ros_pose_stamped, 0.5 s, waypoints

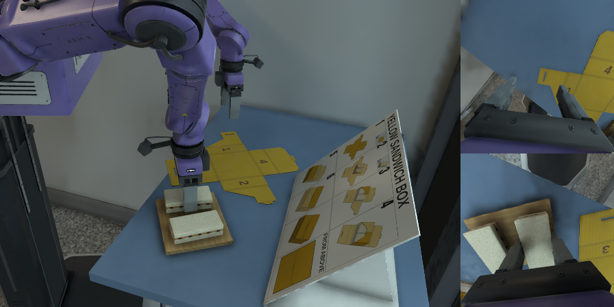R 346 -144 35, 1 0 -100, -14 99 0, 52. L 471 227 83, 0 1 -100, 19 -98 -1, 83. Base. Camera 349 -844 592, 10 84 -53, 99 -9 5
right_pose: {position: {x: 0.3464, y: -0.1443, z: 0.0349}, orientation: {x: -0.073, y: 0.997, z: 0.000, w: 0.006}}
right_gripper: {position: 0.0516}
left_pose: {position: {x: 0.4711, y: 0.2273, z: 0.0833}, orientation: {x: -0.995, y: -0.095, z: -0.002, w: 0.004}}
left_gripper: {position: 0.0827}
base: {forward: 0.0000, left: 0.0000, turn_left: 0.000}

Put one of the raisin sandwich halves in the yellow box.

right_pose: {position: {x: 0.4450, y: 0.0302, z: 0.0554}, orientation: {x: -0.096, y: 0.995, z: -0.001, w: 0.009}}
right_gripper: {position: 0.0490}
left_pose: {position: {x: 0.4709, y: 0.2274, z: 0.0833}, orientation: {x: -0.995, y: -0.095, z: -0.002, w: 0.004}}
